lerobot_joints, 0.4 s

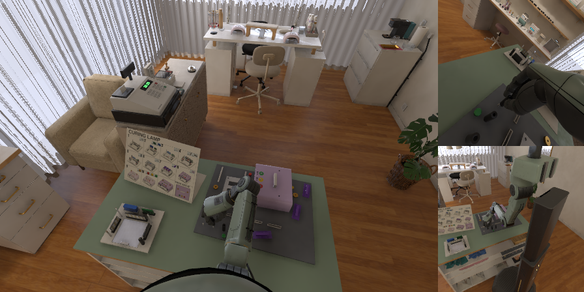R joints 24 17 73 39 -100 -104, 529 -59 81, 1 6 -100, 11 99 6, 4, tips 19 43 149, 32 67 151, 8 66 149, -13 50 69. Torso joints 838. Base. Camera 110 -13 990, 69 -11 -72, -16 -99 0
{"j1.pos": 23.5, "j2.pos": 16.6, "j3.pos": 72.8, "j4.pos": 39.1, "j5.pos": -100.3, "j6.pos": -103.6, "grip.pos": 3, "thumb_x.pos": 18.7, "thumb_y.pos": 43.4, "thumb_z.pos": 148.5, "index_x.pos": 31.6, "index_y.pos": 66.6, "index_z.pos": 151.0, "middle_x.pos": 7.6, "middle_y.pos": 66.3, "middle_z.pos": 149.2, "ring_x.pos": -13.5, "ring_y.pos": 50.2, "ring_z.pos": 69.0, "t1.pos": 838.2, "forward.pos": 0.0, "left.pos": 0.0, "turn_left.pos": 0.0}

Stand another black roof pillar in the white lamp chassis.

{"j1.pos": 23.2, "j2.pos": 16.1, "j3.pos": 75.7, "j4.pos": 39.5, "j5.pos": -101.9, "j6.pos": -101.9, "grip.pos": 0, "thumb_x.pos": 21.6, "thumb_y.pos": 56.9, "thumb_z.pos": 144.5, "index_x.pos": 29.5, "index_y.pos": 56.8, "index_z.pos": 147.0, "middle_x.pos": 7.3, "middle_y.pos": 61.7, "middle_z.pos": 146.9, "ring_x.pos": -13.5, "ring_y.pos": 50.8, "ring_z.pos": 67.7, "t1.pos": 838.2, "forward.pos": 0.1, "left.pos": 0.0, "turn_left.pos": 0.0}
